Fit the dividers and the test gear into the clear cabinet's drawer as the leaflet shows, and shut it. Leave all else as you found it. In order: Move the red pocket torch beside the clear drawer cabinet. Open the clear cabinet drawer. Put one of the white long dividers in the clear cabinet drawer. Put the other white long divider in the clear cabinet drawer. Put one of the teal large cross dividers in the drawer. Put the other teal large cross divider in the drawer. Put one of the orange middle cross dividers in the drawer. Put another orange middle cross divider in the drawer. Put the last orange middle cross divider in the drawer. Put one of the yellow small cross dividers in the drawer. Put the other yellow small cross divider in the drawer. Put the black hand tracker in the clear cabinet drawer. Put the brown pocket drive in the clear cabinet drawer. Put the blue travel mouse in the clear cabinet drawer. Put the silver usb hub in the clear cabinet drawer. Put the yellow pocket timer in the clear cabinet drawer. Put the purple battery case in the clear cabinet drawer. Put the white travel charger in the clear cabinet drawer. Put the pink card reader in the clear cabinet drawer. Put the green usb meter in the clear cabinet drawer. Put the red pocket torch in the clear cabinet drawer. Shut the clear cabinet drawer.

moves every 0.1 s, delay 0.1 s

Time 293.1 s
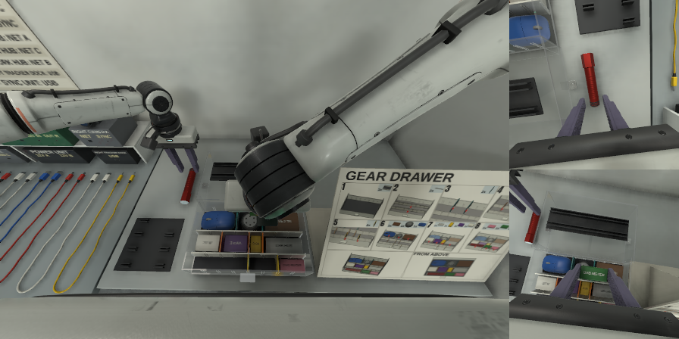C552 R505597297501593536600500499063e567496293 L443618342499600501400499501042e393533289 E500552

L500500509 B491500500
L500499511 B490500500
L500499512 B488500500
L500500513 B487500500
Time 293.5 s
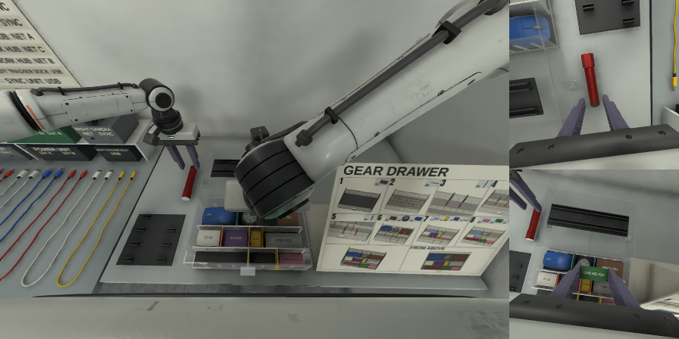C552 R505597297501593536600500499063e567496293 L443618345499600501400499501042e395533290 E500552

L500500514 B486500500
L500500515 B485500500
L500500515 B485500500
L500500515 B484500500
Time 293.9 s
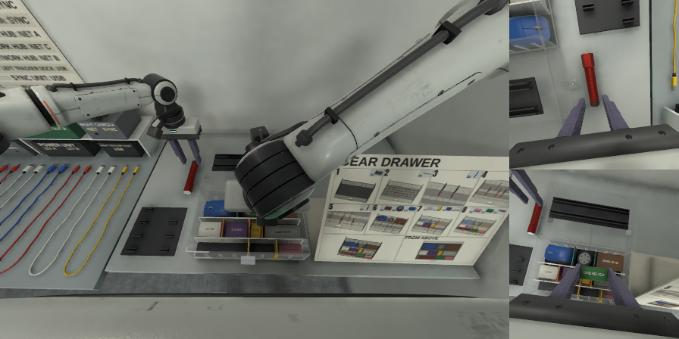C552 R505597297501593536600500499063e567496293 L443618351499600500400499501042e400534293 E500552

L500500516 B484500500
L500500515 B485500500
L500500515 B486500500
L500500514 B486500500
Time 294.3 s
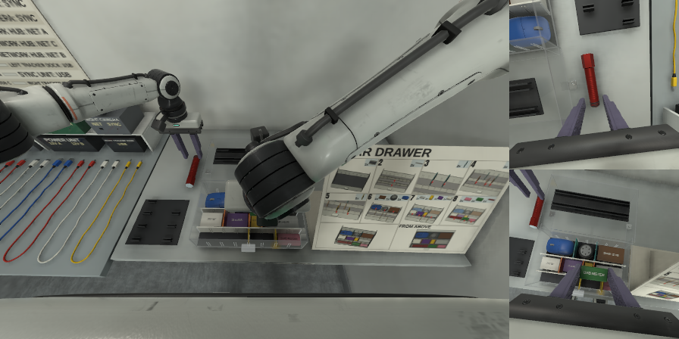C552 R505597297501593536600500499063e566496294 L443618358499600500400499501042e405536296 E500552

L500500512 B487500500
L500500511 B489500500
L501500511 B490500500
L500500509 B492500500
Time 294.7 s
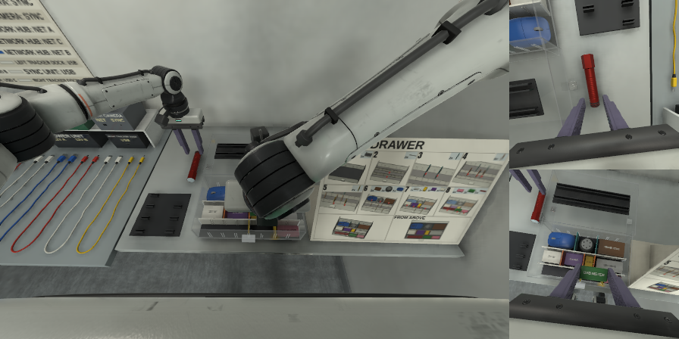C552 R505597297501593536600500499063e566496294 L443618364499600500400499501042e411537298 E500552

L500500506 B494500500
L500500504 B496500500
L500501503 B497500500
hold
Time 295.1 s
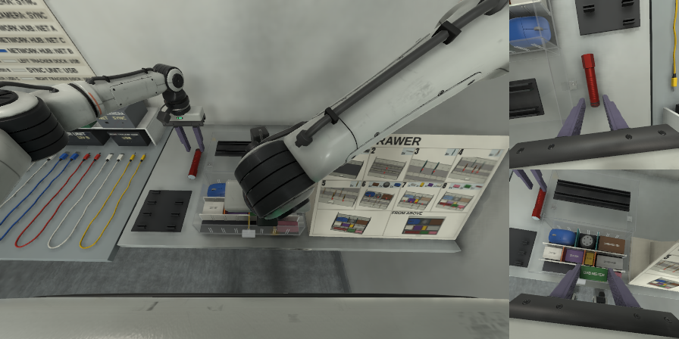C552 R505597297501593536600500499063e567496293 L443618367499600501400499501042e414538299 E500552

hold
hold
hold
hold
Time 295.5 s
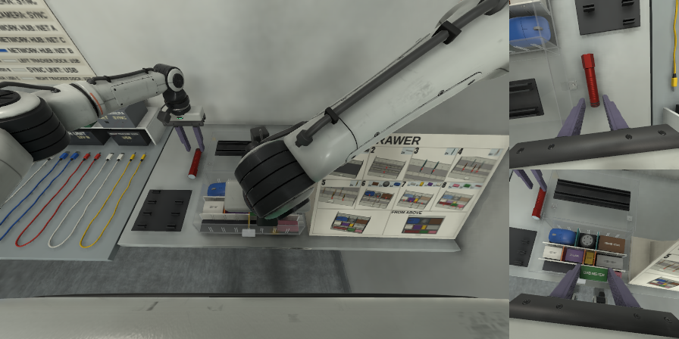C552 R505597297501593536600500499063e567496294 L443618367499600501400499501042e414538300 E500552

hold
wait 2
R500507500
R500515499
R500518499
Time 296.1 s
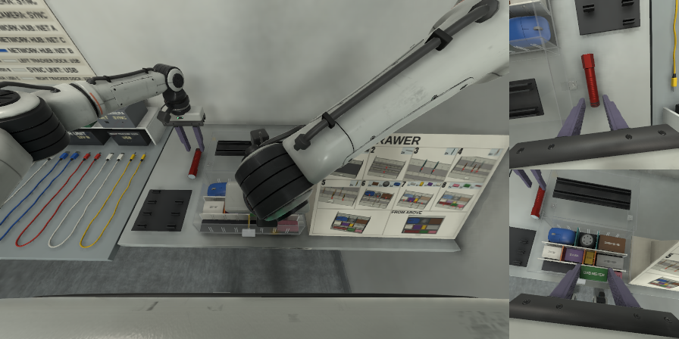C552 R505599297501593536600500499063e566497294 L443618367499600501400499501042e414538300 E500552

R500517499
R501517499
R501518499
R501518500
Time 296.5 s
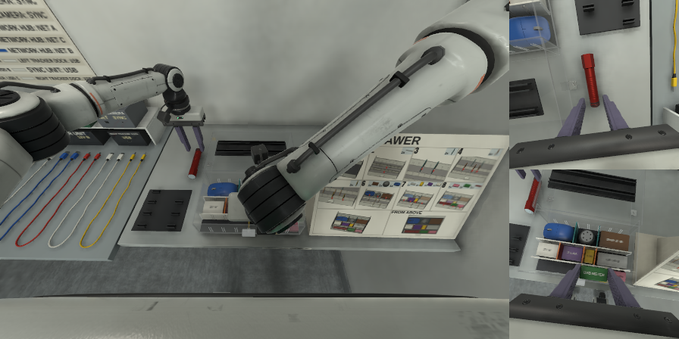C552 R505607297501593536600500499063e563502296 L443618367499600501400499501042e414538300 E500552

R500516500501501500500
R500514500e493507503
R500510500
R500505499
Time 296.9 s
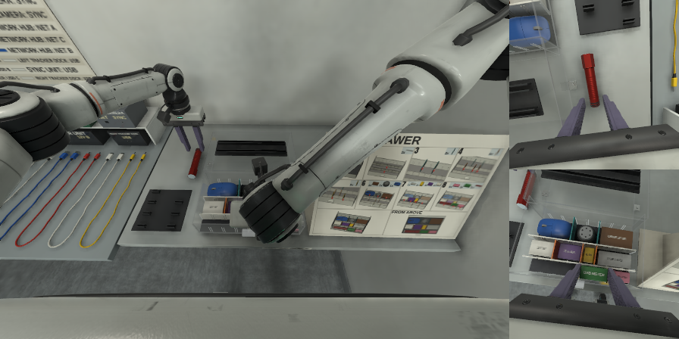C552 R506614297501593537600500498063e560506298 L443618367499600501400499501042e414538300 E500552

R500501500
hold
R500500500
hold
hold
R500500500500500500514
R500500500500500500505
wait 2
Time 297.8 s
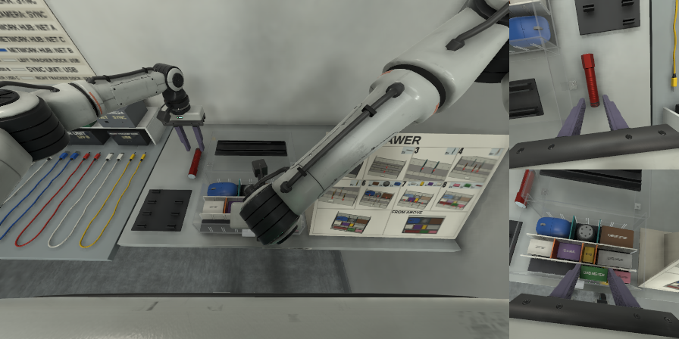C552 R506614297501593537600500498063e559507299 L443618367499600501400499501042e414538300 E500552

hold
R500500500500500500494
hold
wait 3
R500500500500500500503
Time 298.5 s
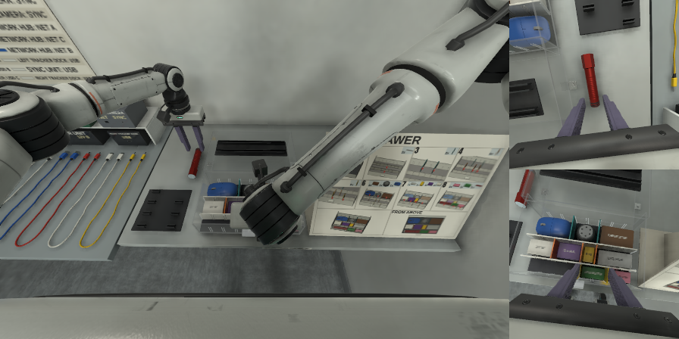C552 R506614297501593537600500498068e559507299 L443618367499600501400499501042e414538300 E500552

R500500500500500500503
R500500500500500500497
hold
hold
hold
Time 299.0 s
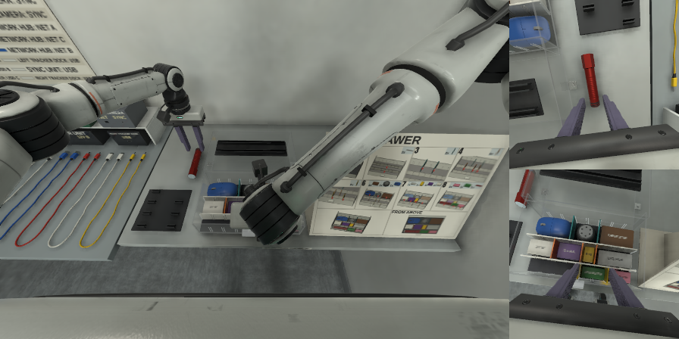C552 R506614297501593537600500498068e559507299 L443618367499600501400499501042e414538300 E500552

hold
hold
R500491500
R500481500
R500479498
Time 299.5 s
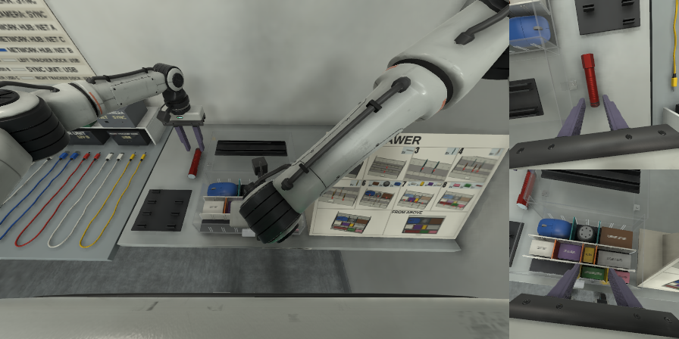C552 R505612297501593537600500498068e560506298 L443618367499600501400499501042e414538299 E500552

R501482495499500500494
R504487490494500500500e513490495
R506492484489499500500
R506495480487499500494
